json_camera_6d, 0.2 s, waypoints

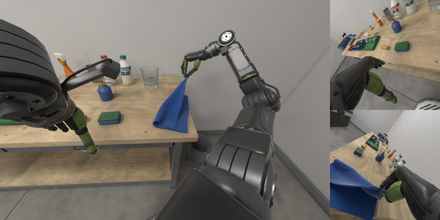R 107 -187 583, -31 70 64, -94 -34 -8, 0, tips 16 34 124, 21 47 125, 4 46 125, -13 47 121, -28 49 109. L -211 65 285, 0 78 63, 73 43 -53, 96, tips 15 12 123, 21 -106 124, 4 -106 125, -13 -107 122, -28 -104 102. Head -47 39. Camera 395, 0 -78 -63
{"right": {"position": [0.107, -0.187, 0.583], "rotation": [-0.157, 0.625, -0.765, -0.937, -0.338, -0.085], "gripper": 0.000, "thumb": [0.016, 0.034, 0.124], "index": [0.021, 0.047, 0.125], "middle": [0.004, 0.046, 0.125], "ring": [-0.013, 0.047, 0.121], "little": [-0.028, 0.049, 0.109]}, "left": {"position": [-0.211, 0.065, 0.285], "rotation": [0.680, -0.460, 0.571, 0.733, 0.426, -0.530], "gripper": 0.096, "thumb": [0.015, 0.012, 0.123], "index": [0.021, -0.106, 0.124], "middle": [0.004, -0.106, 0.125], "ring": [-0.013, -0.107, 0.122], "little": [-0.028, -0.104, 0.102]}, "head": [-0.823, 0.678]}

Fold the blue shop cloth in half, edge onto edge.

{"right": {"position": [0.107, -0.187, 0.582], "rotation": [-0.157, 0.625, -0.765, -0.937, -0.339, -0.085], "gripper": 0.000, "thumb": [0.022, 0.075, 0.101], "index": [0.017, 0.023, 0.111], "middle": [0.006, 0.034, 0.118], "ring": [-0.013, 0.048, 0.122], "little": [-0.028, 0.050, 0.109]}, "left": {"position": [-0.211, 0.065, 0.285], "rotation": [0.680, -0.461, 0.570, 0.733, 0.426, -0.529], "gripper": 0.096, "thumb": [0.015, 0.012, 0.123], "index": [0.021, -0.106, 0.124], "middle": [0.004, -0.106, 0.125], "ring": [-0.013, -0.107, 0.122], "little": [-0.028, -0.104, 0.102]}, "head": [-0.822, 0.677]}
